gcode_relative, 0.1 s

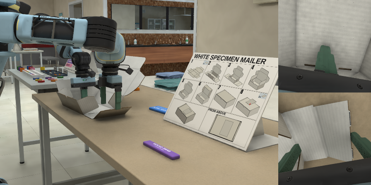R 476 -217 57, 0 1 -100, 1 -100 -1, 110. L 486 62 16, 0 -13 -99, -100 8 -1, 0. Base. Camera -137 -1355 331, 54 82 -17, 83 -55 0

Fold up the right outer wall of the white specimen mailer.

T1 G91 G1 X-0.8 Y2.4 Z2.7
T2 G91 G1 X0.0 Y0.0 Z0.0 A0.0 B0.0 C0.0 S0.2
